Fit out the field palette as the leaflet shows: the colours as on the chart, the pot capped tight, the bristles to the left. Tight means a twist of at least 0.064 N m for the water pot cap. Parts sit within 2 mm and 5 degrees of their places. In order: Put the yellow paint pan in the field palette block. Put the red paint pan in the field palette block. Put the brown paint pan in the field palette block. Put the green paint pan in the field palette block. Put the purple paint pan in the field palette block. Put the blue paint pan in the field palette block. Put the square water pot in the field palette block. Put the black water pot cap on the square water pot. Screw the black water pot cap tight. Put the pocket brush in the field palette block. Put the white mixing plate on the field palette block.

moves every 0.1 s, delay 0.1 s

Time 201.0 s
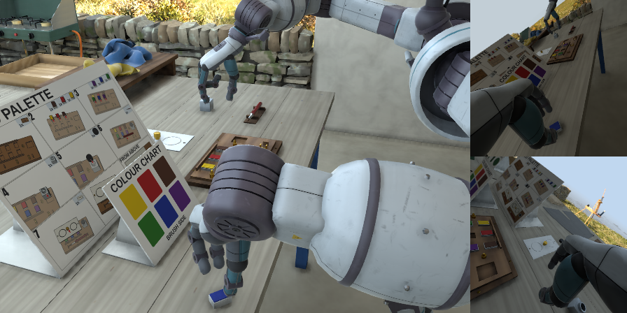C529 R486611546500600500403500477031t521523653i521594655m509554593e579558647 L492621374500600500545500411040t521472653i530412654m505412654e609582331

R491501531500516500500t501496500
R492498530501516501500
R494500530501517500500t500498500
R492497529501517500500
R491497529501517500500e504494502
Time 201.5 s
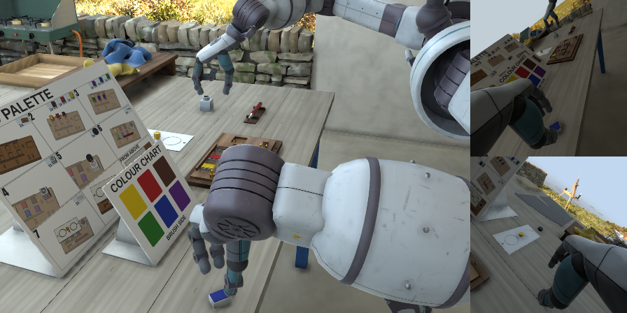C529 R481611561500600500400500506036t522519653i522597655m508554593e583557649 L492621374500600500545500411040t521472653i530412654m505412654e609582331

R490498530501516500500 Le500502500
R491499530501515500500
R492504529500510500500
R493506526e509501506
R495516520501501500500
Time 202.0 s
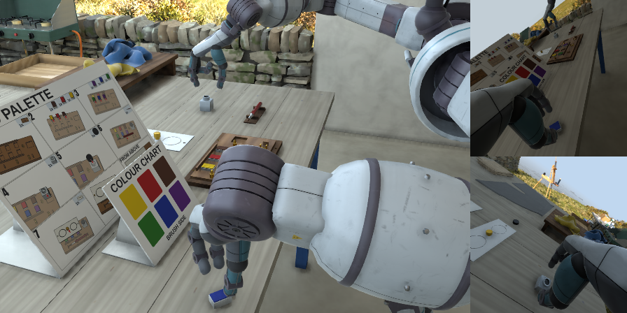C529 R477611576500600500404500529037t522519653i522597655m508554593e585557651 L492621374500600500545500411040t521472653i530412654m505412654e609582331

R497523512
R498528505
R498525502
R499522500
R500517500e499506500
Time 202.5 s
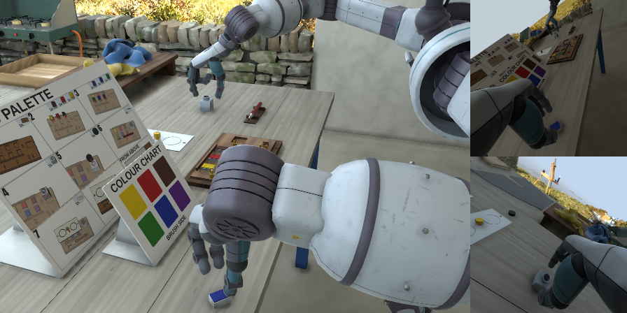C529 R475622581501600501404501529037t522519653i522597655m508554593e587562652 L492621374500600500545500411040t521472653i530412654m505412654e609582331

R500514500e499505500
R500511500e501503501
R500508501
R499504501
hold
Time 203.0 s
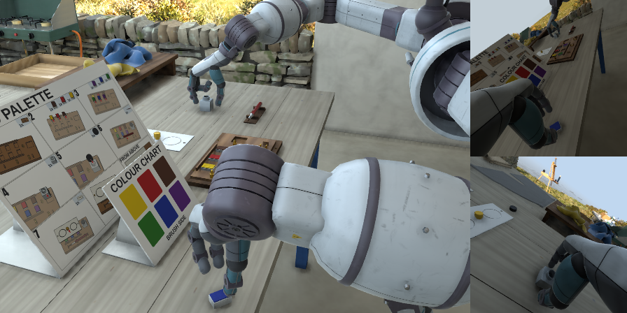C529 R475628581500600501404500529037t522519653i522597655m508554593e586564652 L492621374500600500545500411040t521472653i530412654m505412654e609582331

R500501500
hold
hold
L500504500
L500508500
L500512500
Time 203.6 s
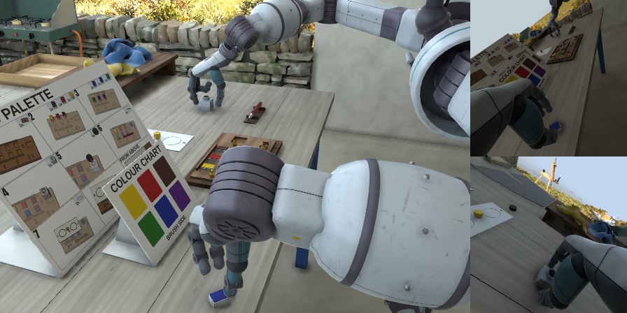C529 R475629581500600501404500529037t522519653i522597655m508554593e586564652 L492622374500600500545500411040t521472653i530412654m505412654e609582331

L500514501
L500516501
L500515501
L501513500
L501510500
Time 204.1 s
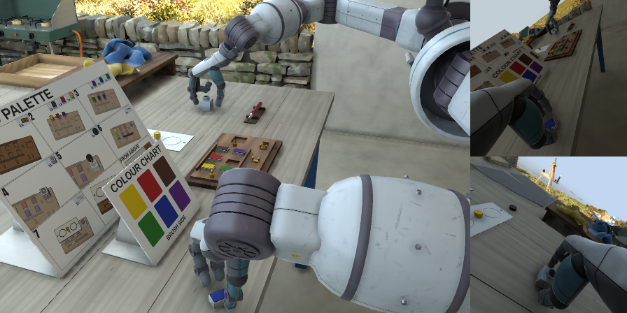C529 R475629581500600501404500529037t522519653i522597655m508554593e586564652 L492629374500600500545500411040t521472653i530412654m505412654e610583331

hold
L500502500
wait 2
L499500499t501497500i500503500m501503500
L499500498i500501500m501500500
L499500498t501493499i500503500m500501500
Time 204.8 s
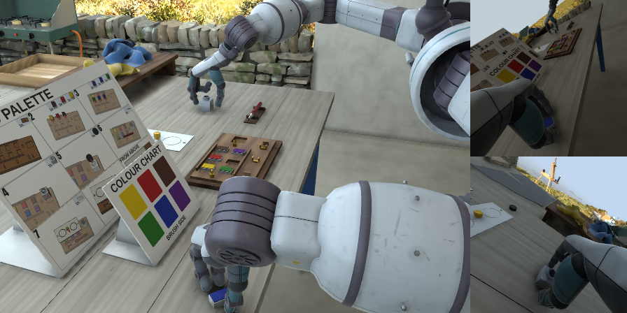C529 R475629581500600501404500529037t522519653i522597655m508554593e586564652 L492631374500600500545500411039t521471653i530413654m506412654e610583331

Lt500498500m500502500
Lt500496500i500504500m500505500
Li500504500
Lt500497500i500504500m500505500
Lt500497500i500504500m500505500
